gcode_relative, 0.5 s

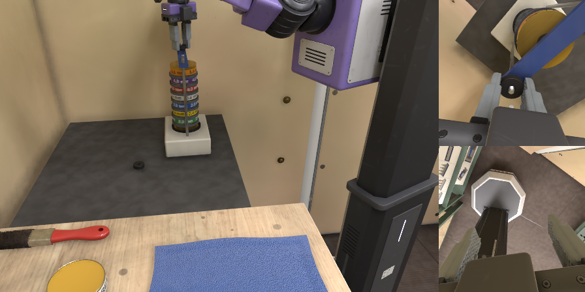R 290 -80 1126, 0 0 -100, 34 -94 0, 94. L 474 311 1088, 0 0 -100, -21 98 0, 30. Base. Camera -528 729 1339, 76 -42 -49, -48 -88 -1

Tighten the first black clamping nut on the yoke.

T2 G91 G1 X-0.7 Y-0.3 Z0.0 A0.0 B0.0 C-10.9 S20.1
